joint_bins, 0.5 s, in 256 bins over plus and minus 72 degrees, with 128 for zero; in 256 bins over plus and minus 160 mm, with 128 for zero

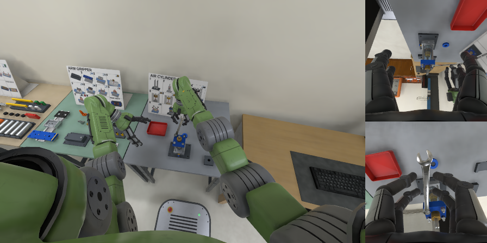R joints -28 46 31 13 145 115 -92, 584 91 160, -10 1 -100, -14 -99 0, 29, tips 18 -24 147, 18 21 146, -18 20 147, -18 -20 147. L joints 34 -13 82 29 143 165 -96, 449 281 201, 0 -65 -76, 100 0 0, 126, tips 18 74 147, 18 -74 147, -18 -74 147, -18 74 147. Torso joints 806. Base. Camera 107 13 823, 58 8 -81, 14 -99 0

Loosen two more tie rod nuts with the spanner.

128 129 124 129 130 125 129 57 128 128 128 128 128 128 128 128 128 128 128 128 128 128 128 128 128 128 128 255 128 128 128 128 128 128 128 128 128 128 128 128 128 128 128 128
